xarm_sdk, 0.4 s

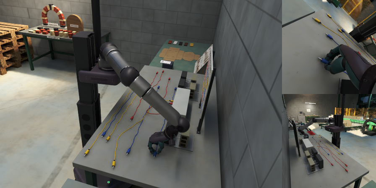R 415 -394 15, 0 0 -100, -99 16 0, 10, tips 15 31 124, 24 58 126, 6 55 126, -10 40 66, -21 39 60. Base. Camera 400 -1215 855, -9 86 -51, 99 13 5
arm.set_servo_cartesian([414.5, -394.0, 14.9, 179.8, -0.2, -99.1])
arm.set_gripper_position(92)
arm.move_thumb(14.6, 31.2, 124.4)
arm.move_index(24.1, 58.4, 125.6)
arm.move_middle(6.5, 54.8, 125.7)
arm.move_ring(-9.9, 40.2, 65.8)
arm.move_little(-21.1, 39.3, 59.7)
base.move(0.0, 0.0, 0.0)

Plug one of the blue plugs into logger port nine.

arm.set_servo_cartesian([415.2, -393.8, 14.4, 179.9, -0.1, -99.1])
arm.set_gripper_position(0)
arm.move_thumb(16.7, 53.3, 117.7)
arm.move_index(22.2, 45.2, 122.5)
arm.move_middle(5.5, 48.3, 121.4)
arm.move_ring(-9.9, 40.2, 62.8)
arm.move_little(-21.1, 39.3, 56.7)
base.move(0.2, 0.0, 0.0)
